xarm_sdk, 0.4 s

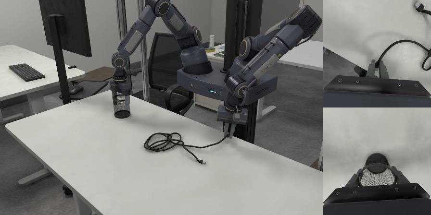R 508 -249 59, 5 0 -100, -5 100 0, 83. L 382 302 46, -4 -17 -99, 60 -79 11, 11. Camera 1326 954 679, -61 -68 -41, -73 68 -4
right.set_servo_cartesian([508.1, -248.6, 58.7, -179.9, 2.8, -177.0])
right.set_gripper_position(641)
left.set_servo_cartesian([381.7, 301.6, 45.5, 173.6, 7.5, 36.2])
left.set_gripper_position(85)

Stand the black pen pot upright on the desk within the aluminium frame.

right.set_servo_cartesian([508.3, -248.3, 59.2, -179.9, 2.8, -177.0])
right.set_gripper_position(822)
left.set_servo_cartesian([381.6, 301.7, 45.6, 173.6, 7.4, 36.2])
left.set_gripper_position(0)
